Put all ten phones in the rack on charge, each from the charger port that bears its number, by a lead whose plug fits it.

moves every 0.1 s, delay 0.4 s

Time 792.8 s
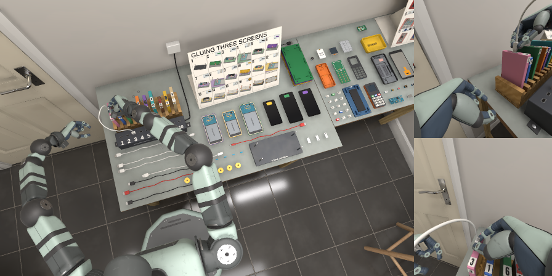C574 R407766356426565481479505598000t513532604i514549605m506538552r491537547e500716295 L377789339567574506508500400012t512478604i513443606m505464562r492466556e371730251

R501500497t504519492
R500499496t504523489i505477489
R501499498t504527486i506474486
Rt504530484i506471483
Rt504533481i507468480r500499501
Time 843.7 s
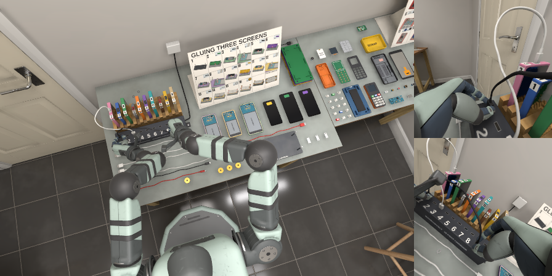C574 R470773333475596493471500596001t513529604i513548605m506538553r492536547e544690292 L412792332477561576596501528003t515472604i513450605m505462553r492464547e443711271

hold
hold
hold
L502507501
L502507502
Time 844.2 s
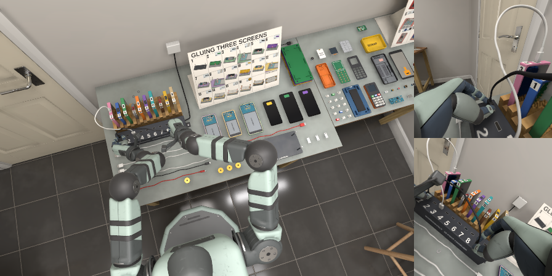C574 R470773333475596493471500596001t513529604i513548605m506538553r492536547e544690292 L412793332477560576596501528002t516471604i513450606m505462553r492464547e443712271

hold
hold
L502507501t500467482i508536477
hold
hold
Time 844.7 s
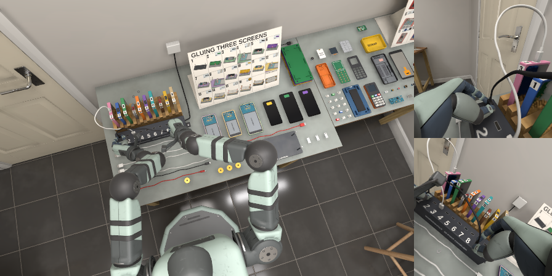C574 R470773333475596493471500596001t513529604i513548605m506538553r492536547e544690292 L412793332477561576596501528002t516471604i513450606m505462553r492464547e444712271

hold
hold
L502507500t499467482
hold
hold
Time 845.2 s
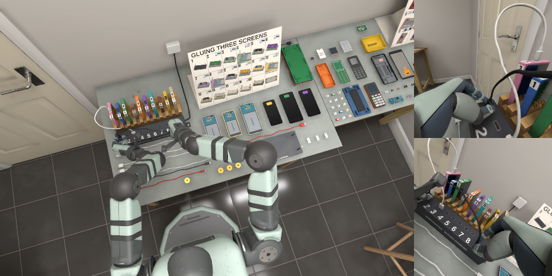C574 R470773333475596493471500596001t513529604i513548605m506538553r492536547e544690292 L412793333477561576596501529002t516471604i513450606m505462553r492464547e444713271

L501507501
hold
hold
hold
L501506500t499470484i507534479
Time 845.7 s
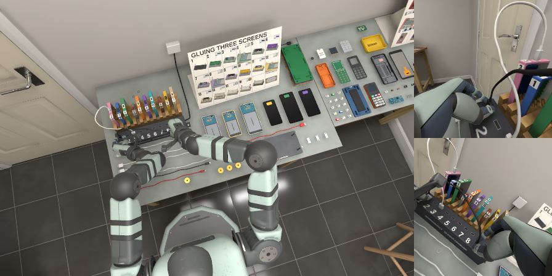C574 R470773333475596493471500596001t513529604i513548605m506538553r492536547e544690292 L412793333477561576596501528002t514471604i513450606m505462553r492464547e444713271

L501504500t498474488i506530483
L501502500t497477490i505527486
L501501500t497479491i504525488
L501501500t498480492i504523489
L501501500t499481493i504522490
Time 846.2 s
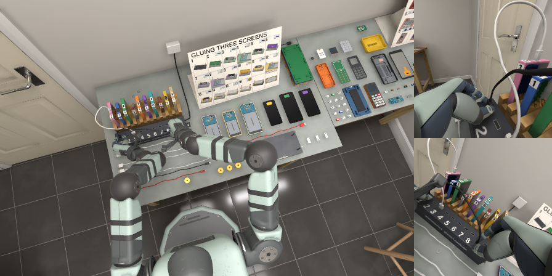C574 R470773333475596493471500596001t513529604i513548605m506538553r492536547e544690292 L412793333477561576596501528003t514471604i513450606m505462553r492464547e444713272

L501500500t499482494i503521491
Lt500483494i504520491
Lt500483494i504519492
hold
Lt500484494
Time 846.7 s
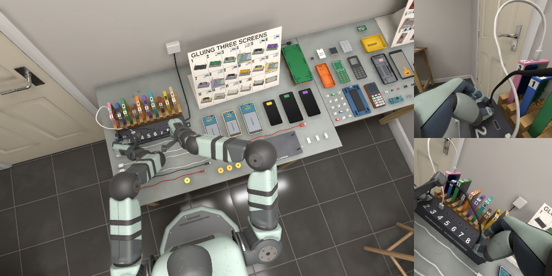C574 R470773333475596493471500596001t513529604i513548605m506538553r492536547e544690292 L412793333477561576596501528004t511473604i513450605m505462553r492464547e444712271

Rt502508498i501493498
hold
Lt500489496i502513495
Lt500497499i501504499
Lt500501500i500499500
hold
Lt500501500
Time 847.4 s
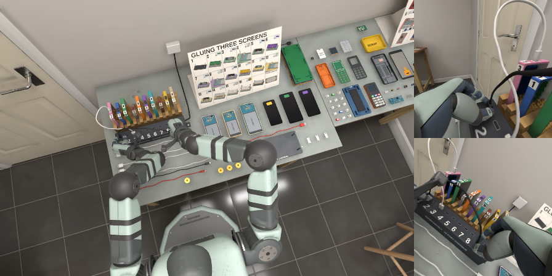C574 R470773333475596493471500596001t514529604i513549605m506538553r492536547e544690292 L412793333477561576596500528004t511473604i513450605m505462553r492464547e444712271

Lt500501500i500500499
L500499499t500503500i500498499
Lt500505500i499494499m500500502r500501503
Rt499507497 Lt501504501i500494500m500501506r500501504
Li500497500m500500505r500501505
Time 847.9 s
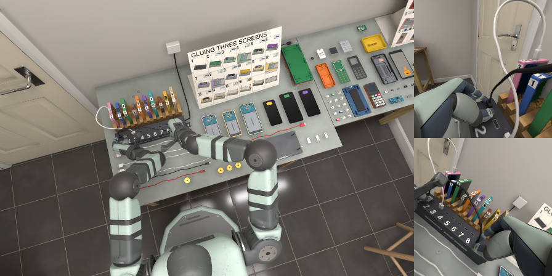C574 R470773333475596493471500596001t514530604i513549605m506538553r492536547e545690292 L412793333478561576596500528007t511474604i513447606m505462553r492464547e444712271

Lm500500502r500501505
Lt501500500m500501503
Lm500501504
Lm500500504r500500501
Lm500500502
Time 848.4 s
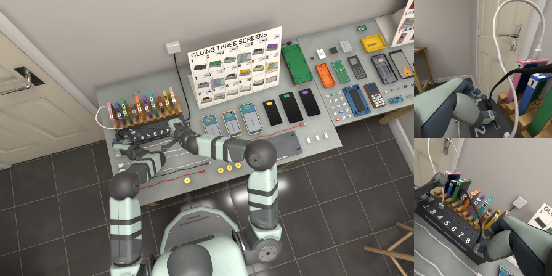C574 R470773333475596493471500596001t513530604i513549605m506538553r492536547e545690292 L412793333478561576596500528014t512479605i513442605m505463558r492466552e444712271

L500499498m500499501
L501496496
L502493493
L504490490
L504488488
L504487486499504500500
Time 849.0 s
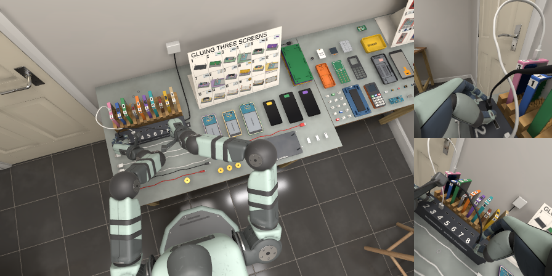C574 R470773333475596493471500596001t513530604i513549605m506538553r492536547e545690292 L412793333478561576596500528014t513479605i513442605m505464562r492466555e444711271

Rt501507498i501492497 L503487485498507500500
L502488485498509499500
L501489487498509499500
L501492490498508499500
L501495493499506499500
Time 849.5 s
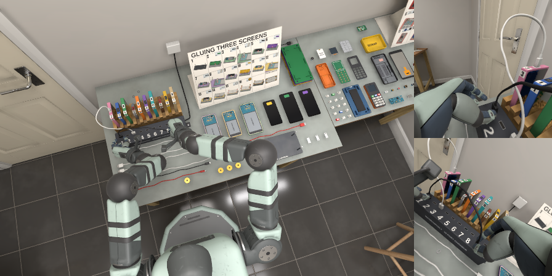C574 R470773333475596493471500596001t513530604i513549605m506538553r492536547e545690292 L414788327480562576597501525014t513479605i513442605m505463562r492466555e442703268

L501497496
L501498499500501500500
hold
hold
B500502500
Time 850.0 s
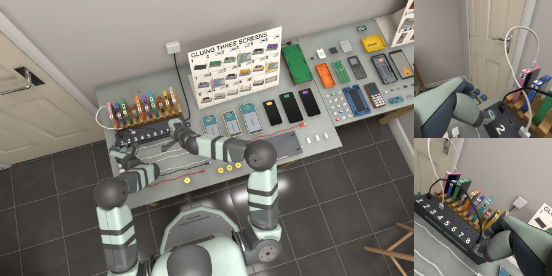C574 R470773333475596493471500596001t513529604i513548605m506538553r492536547e545690292 L415784323491564576599500512014t513479605i513442605m505463562r492466555e438696265

B502511500
B505526500
B507539500
L493502498 B508546500
B507542500
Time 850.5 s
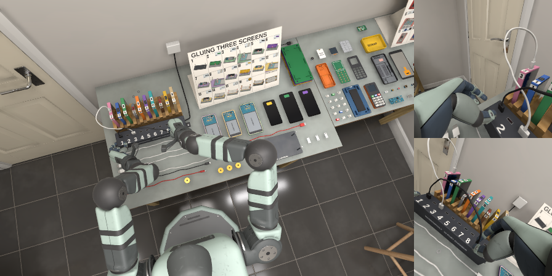C574 R470773333475596493471500596001t513529604i513548605m506538553r492536547e544690292 L415783323491565576599500511014t513479605i513442605m505463562r492466555e438696265

B505529499
hold
hold
hold
hold
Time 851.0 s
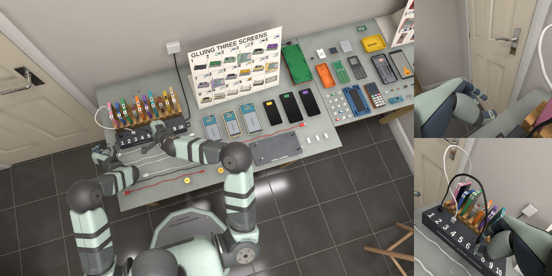C574 R447773331476597493471500596001t513529604i513548605m506538553r492536547e523690289 L393784320492565576599499511014t513479605i513442605m505463562r492466555e417696262

hold
hold
hold
hold
hold
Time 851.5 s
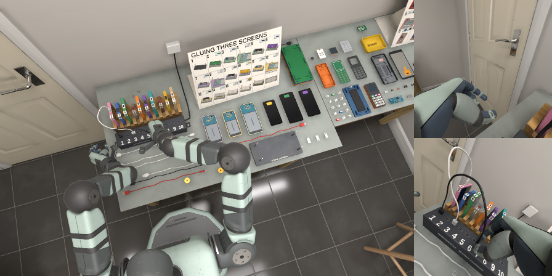C574 R450773331474596493471500596001t513529604i513548605m506538553r492536547e524690289 L395783321491565576599500511014t513479605i513442605m505463562r492466555e417696262

hold
hold
R497495501 L500500500500501500500
R495490503 L501500500499503500500
R492484504500500501500 L502500501498505500500
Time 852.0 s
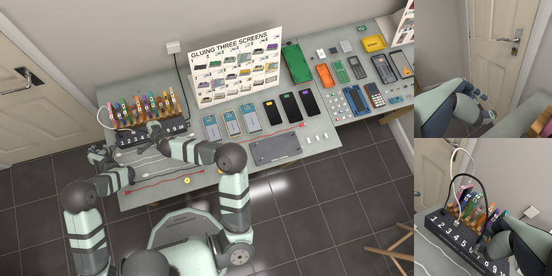C574 R449773331475596493471500596001t513529604i513548605m506538553r492536547e523690289 L394783320492565576599500511014t513479605i513442605m505463562r492466555e417696262

R490480506 L502500502498507501500
R487478508500500501500 L502500504498508501500
R486478510500500501500 L502500505497508501500
R484480512500500501500 L502500505497509501500
R482484512500500501500 L503501504497509500500
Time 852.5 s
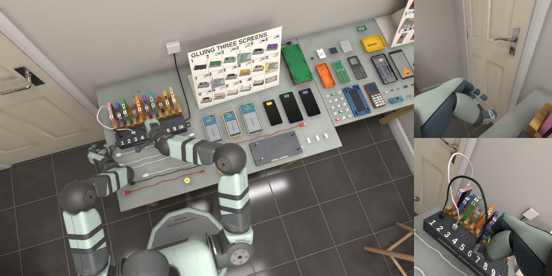C574 R446769333474596493471500596001t513529604i513548605m506538553r492536547e522688288 L395784321495566575600500506014t513479605i513442605m505463562r492466555e416695262

R480489512499500502500t502507498 L503501504497509500500
R479493513 L503500504497509501500
R478495515500499502500 L503500505497509501500
R476495516500499502500 L503500505497509500500
R475496516 L503499505497509500500
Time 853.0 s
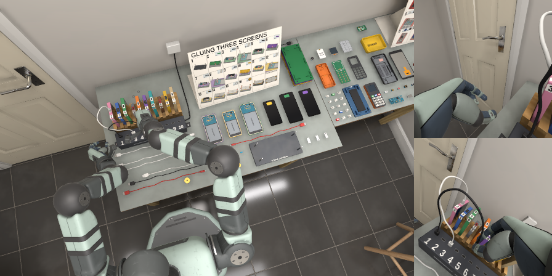C574 R439760338473596492471500596001t513529604i513548605m506538553r492536547e516688287 L396785323505569572600501492014t513479605i513442605m505463562r492466555e413694260

R475496516500499502500 L503499504497509501500
R477496516499499502500 L503500503497509501500
R480498516 L504501504498509501500
R484501515500500501500 L504501504498509501500
R487505514 L504501504497509500500
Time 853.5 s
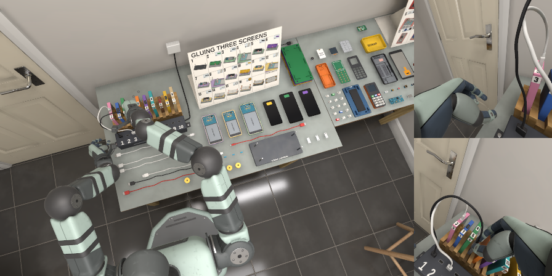C574 R426757346470595490470500596001t514529604i513548605m506538553r492536547e504694287 L398785326515573566597501476014t513479605i513442605m505463562r492466555e409692258

R491511512500500501500 L504500504497509500500
R492517510 L504499504497508501500
R495517508 L504499503498506501500
R497513504501500501500 L503499502499504500500
R500506500
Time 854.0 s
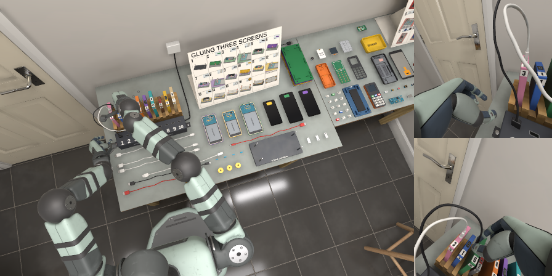C574 R415758356469594489469501595001t514529604i513548605m506538553r492536547e487711285 L399786329525577559591501460014t513479605i513442605m505463562r492466555e405691256

L501499499
hold
R504499498t499507498
hold
hold
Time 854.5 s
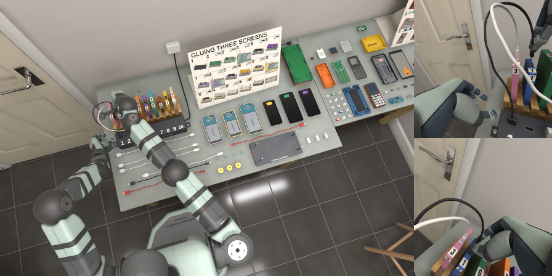C574 R412765359468594489469501595001t514529604i513548605m506538553r492536547e481723283 L400786330529579554588500452014t513479605i513442605m505463562r492466555e404690255

hold
L502499499
hold
hold
hold
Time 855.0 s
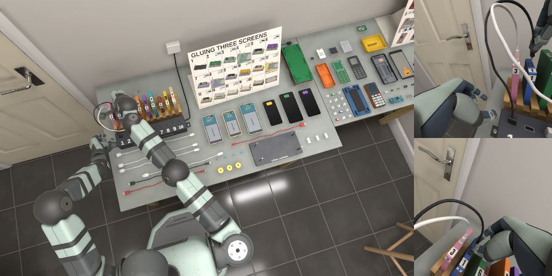C574 R412765359468594489469501595001t512529604i513548605m506538553r492536547e481723283 L400786330529579555588500453014t513479605i513442605m505463562r492466555e404690255

R503500497t502507498
R503502497500500501500e505494504
R504502497500500502500
R504502497500500503500
R503502496500500503500
R503503497501500503500
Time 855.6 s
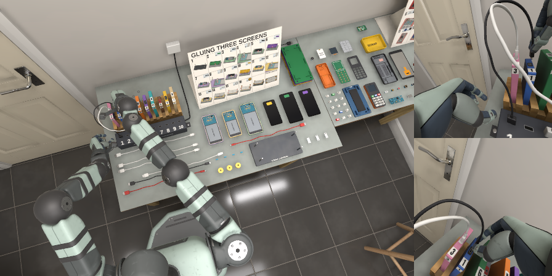C574 R412765359468594489469501595001t513529604i513548605m506538553r492536547e481723283 L401786330529579555588500453014t513479605i513442605m505463562r492466555e404690255

R503503497
R503502497500500502500
R502501497500500502500
R502500498
hold
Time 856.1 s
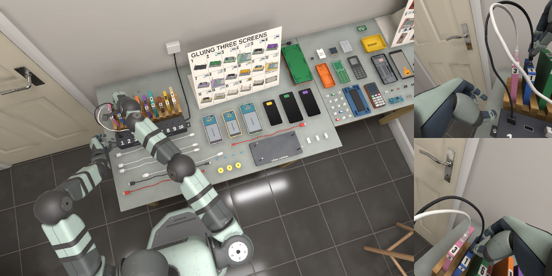C574 R413767359463592490469499595001t513529604i513548605m506538553r492536547e486717286 L401786330529579555588500452014t513479605i513442605m505463562r492466555e404690255

hold
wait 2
R503500498
R503500497
hold
hold
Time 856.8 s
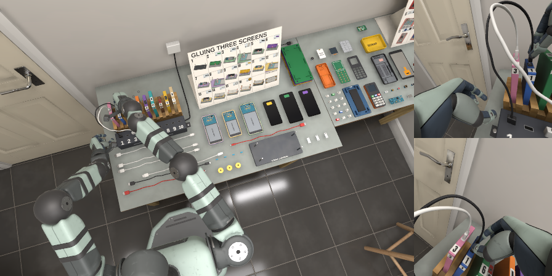C574 R413767358462592490469498595001t513529604i513548605m506538553r492536547e488715287 L401786330529579555588500453014t513479605i513442605m505463562r492466555e404690255

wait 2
R503500499501500501500
hold
R503499500
hold
R501500498
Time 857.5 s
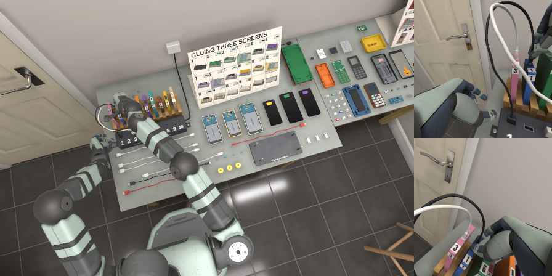C574 R413768358462592489469498595001t513529604i513548605m506538553r492536547e489715287 L401786330529579555588500453014t513479605i513442605m505463562r492466555e404690255

hold
R502501498
R503501498
hold
R502501498
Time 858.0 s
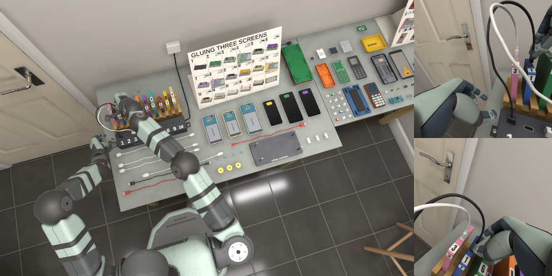C574 R413768359461592490469497595001t513529604i513548605m506538553r492536547e489715288 L401786330529579555588500453014t513479605i513442605m505463562r492466555e404690255

R501502498
R502499498
R502499498
hold
hold
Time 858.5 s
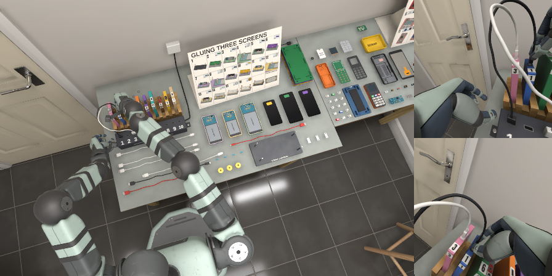C574 R413768359461592490469497595001t514529604i513548605m506538553r492536547e489715288 L401786330529579555588500453014t513479605i513442605m505463562r492466555e404690255

Rt499507498
hold
hold
R501499498
R501498498
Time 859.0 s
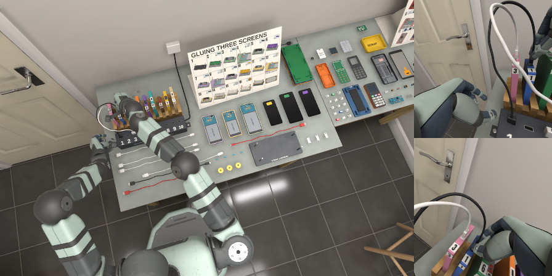C574 R413768359461592490469497595001t514529604i513548605m506538553r492536547e490715288 L401786330529579555588500453014t513479605i513442605m505463562r492466555e404690255

R501498498
R501498499
hold
hold
hold
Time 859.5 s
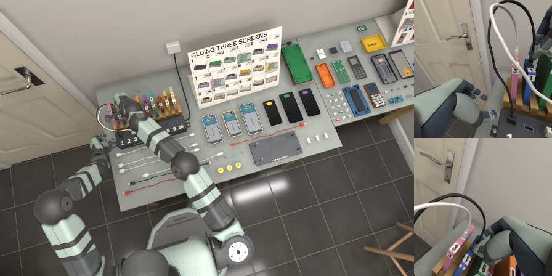C574 R413768358461592490469497595001t512529604i513548605m506538553r492536547e489715288 L401786330529579555588500453014t513479605i513442605m505463562r492466555e404690255

hold
hold
Rt502507498
hold
R502498498
hold
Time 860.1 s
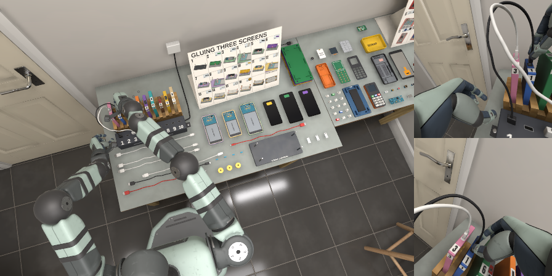C574 R413768359461592490469497595001t512529604i513548605m506538553r492536547e489715288 L401786330529579555588500453014t513479605i513442605m505463562r492466555e404690255

hold
hold
hold
R502500499
hold
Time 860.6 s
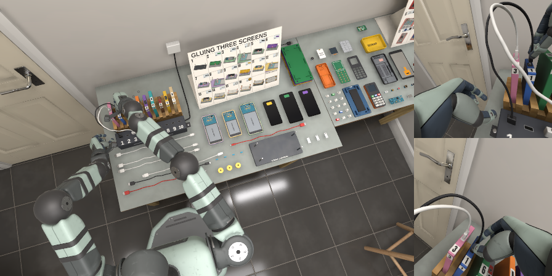C574 R413768359461592490469497595001t513529604i513548605m506538553r492536547e489715288 L401786330529579555588500453014t513479605i513442605m505463562r492466555e404690255

R501501498
hold
R502501497
R502501498
hold
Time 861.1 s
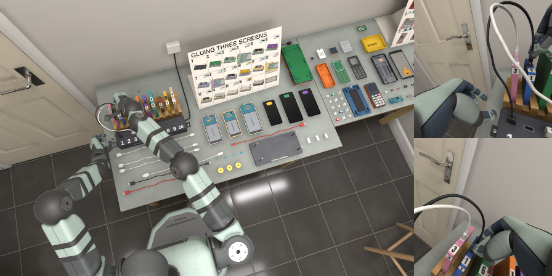C574 R413768359461592490469497595001t513529604i513548605m506538553r492536547e489716287 L401786330529579555588500453014t513479605i513442605m505463562r492466555e404690255

hold
R502499498
R503498497
hold
R501498498
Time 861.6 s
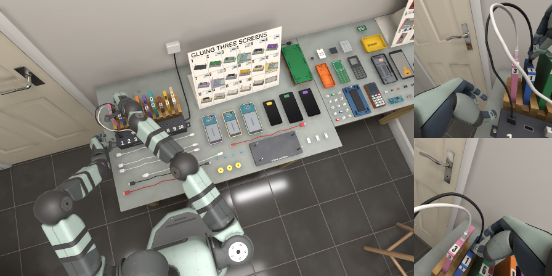C574 R413768359461592490469497595001t513529604i513548605m506538553r492536547e489716287 L401786330529579555588500453014t513479605i513442605m505463562r492466555e404690255

R500497498
hold
R501499498
hold
R502501498
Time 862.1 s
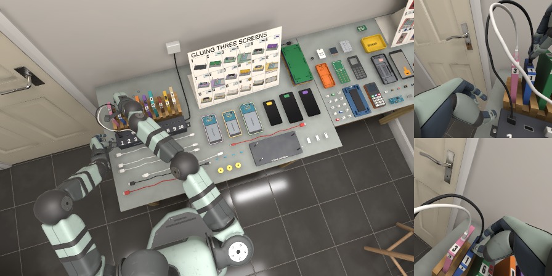C574 R412768359461592490469497595001t513529604i513548605m506538553r492536547e489715287 L401786330529579554588500453014t513479605i513442605m505463562r492466555e404690255

hold
R502501498
hold
hold
R502501498
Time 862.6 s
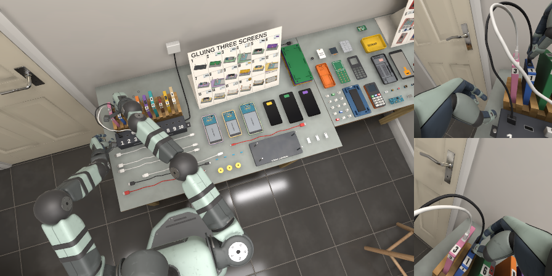C574 R412768358461592490469497595001t513529604i513548605m506538553r492536547e488716287 L401786330529579555588500453014t513479605i513442605m505463562r492466555e404690255

hold
R502502498
hold
hold
R502501498t499508498
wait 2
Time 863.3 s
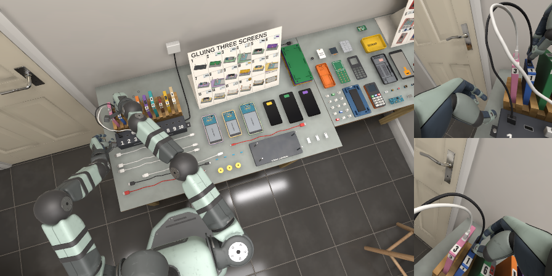C574 R412768358461592490469497595001t514529604i513548605m506538553r492536547e488716287 L401786330529579555588500453014t513479605i513442605m505463562r492466555e404690255

hold
R502500498
hold
hold
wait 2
R503500499
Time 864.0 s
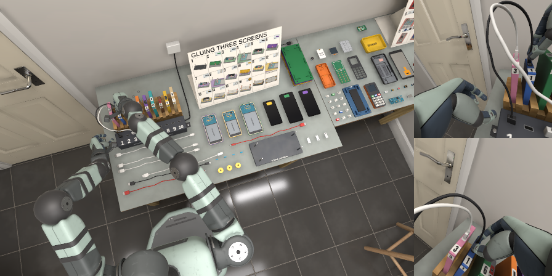C574 R412768358461592490469497595001t513529604i513548605m506538553r492536547e488716287 L401786330529579555588500453014t513479605i513442605m505463562r492466555e404690255

R503499500
R502499500
R502498499
R503497499
hold
R503497497
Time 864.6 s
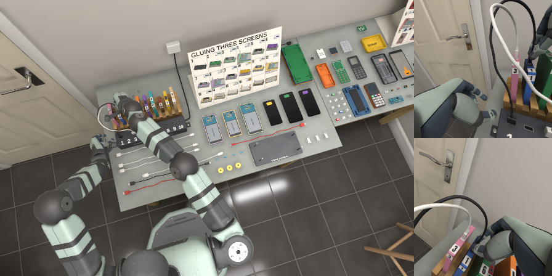C574 R413768359461592490469497595001t512529604i513548605m506538553r492536547e489716287 L401786330529579555588500453014t513479605i513442605m505463562r492466555e404690255

R503497496
Rt502508498
R503500498
hold
hold
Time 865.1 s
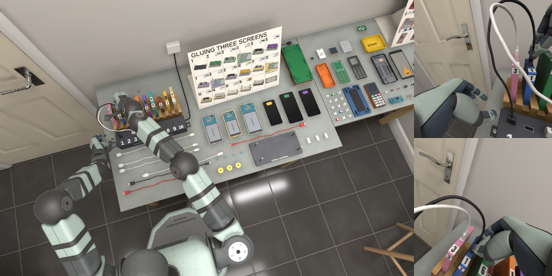C574 R413767359461592490469497595001t512529604i513548605m506538553r492536547e489715288 L401786330529579555588500453014t513479605i513442605m505463562r492466555e404690255

R501501498
hold
R502501498
R502501498
hold
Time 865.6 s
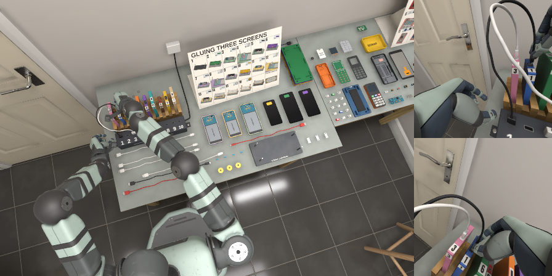C574 R413768359461592490469497595001t513529604i513548605m506538553r492536547e490715288 L401786330529579555588500453014t513479605i513442605m505463562r492466555e404690255

hold
R502499498
R501498497
hold
R501497497
